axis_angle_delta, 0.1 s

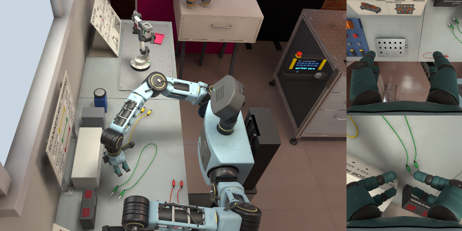R 486 29 155, -5 -3 -100, -53 85 0, 28, tips 19 -21 109, 19 23 110, -19 23 110, -19 -23 110. L 397 428 387, 0 0 -100, 0 -100 0, 112, tips 19 66 131, 19 -66 131, -19 -66 131, -19 66 131. Base. Camera 390 742 1358, -11 -64 -76, -99 6 9

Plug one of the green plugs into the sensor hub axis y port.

right position: 0.0 1.0 -7.9; rotation: -0.01 0.03 1.00 9.5; gripper: 2.4; thumb: 0.0 0.2 0.0; index: 0.0 -0.3 0.0; middle: 0.0 -0.3 0.0; ring: 0.0 0.3 0.0
left position: 0.0 0.0 0.0
base: 0.0 0.0 0.0
